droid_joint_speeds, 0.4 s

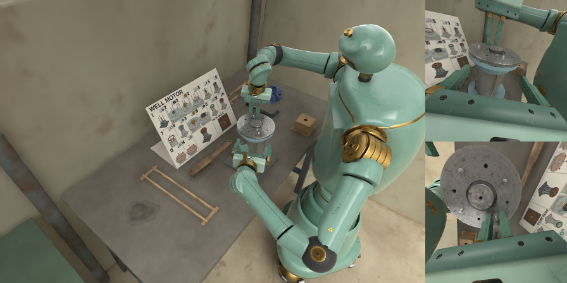R joints 99 15 -74 103 -137 135 -52, 429 -22 234, 0 0 -100, 100 -1 0, 15. L joints 36 58 -36 116 152 -61 122, 407 120 199, -3 -99 -14, -100 3 0, 108. Torso joints 281. Base. Camera 374 871 952, 18 -69 -70, -97 -24 -1

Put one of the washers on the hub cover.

[0.00, 0.00, 0.00, 0.00, 0.00, 0.00, 0.00, 0.73, 0.00, 0.00, 0.00, 0.00, 0.00, 0.00, 0.00, 0.02, 0.000, 0.000, 0.000, 0.000]
